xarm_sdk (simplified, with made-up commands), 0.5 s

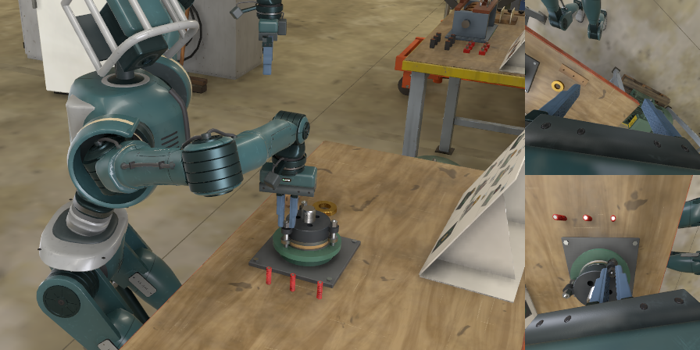R 385 -158 105, 0 1 -100, -99 15 0, 12. L 325 328 295, 0 0 -100, 0 100 0, 110. Base. Camera 371 -1418 822, -3 90 -44, 100 4 2
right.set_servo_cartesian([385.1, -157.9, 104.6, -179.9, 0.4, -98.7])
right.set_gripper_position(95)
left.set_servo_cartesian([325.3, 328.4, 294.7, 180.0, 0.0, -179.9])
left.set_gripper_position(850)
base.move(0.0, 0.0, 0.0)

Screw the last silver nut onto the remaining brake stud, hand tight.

right.set_servo_cartesian([386.1, -159.9, 103.4, -180.2, 0.1, -80.6])
right.set_gripper_position(187)
left.set_servo_cartesian([325.5, 328.1, 294.5, 180.0, 0.0, -179.9])
base.move(-0.1, 0.0, 0.0)
